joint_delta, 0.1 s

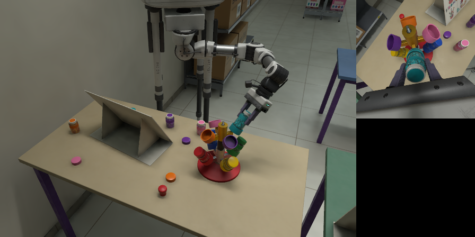R joints -81 89 81 91 60 83 -116, 723 199 251, 15 -55 -82, -96 -26 0, 47. Torso joints 681. Base. Camera 1608 -149 926, -80 6 -59, 9 100 -2

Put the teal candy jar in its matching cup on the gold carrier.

R500497504503504494499490 B500500500
